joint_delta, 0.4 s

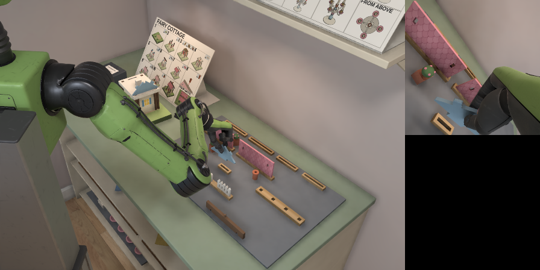R joints -6 41 104 -86 47, 394 -478 925, -24 -25 -94, 72 -70 1, 0, tips 15 38 124, 16 54 125, 7 45 63, -10 43 55. Torso joints 825. Base. Camera -652 -472 1859, 77 5 -64, 7 -100 1

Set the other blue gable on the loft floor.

R617438501447377500t501511496i502489496m500500500r500500500 B500500500
